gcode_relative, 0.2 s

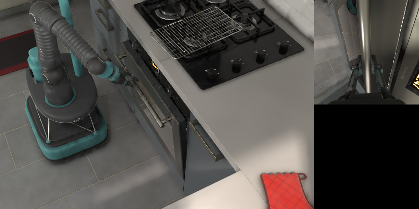R 470 287 706, 0 68 -73, 0 73 68, 21. Camera 1669 -195 2032, -58 29 -76, 46 89 -1

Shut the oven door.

G91 G1 X-0.2 Y4.7 Z0.5 A-0.5 B-0.1 C0.0 S15.5
